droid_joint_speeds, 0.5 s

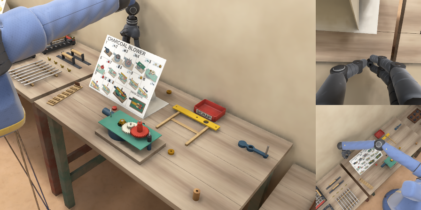R joints 94 -14 -113 43 -74 22 53, 913 256 130, -1 5 -100, -12 99 5, 5, tips 0 -14 177, 15 13 178, -15 15 178. Torso joints 758. Base. Camera -59 -1086 889, 55 62 -56, 76 -65 4

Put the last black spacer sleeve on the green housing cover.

[0.35, 0.08, -0.16, 0.27, 0.06, 0.35, 0.11, 1.00, 0.000, 0.000, 0.000, 0.000, 0.000, 0.000, 0.000, 0.000, 0.000, -0.006, 0.000, 0.000, 0.000]
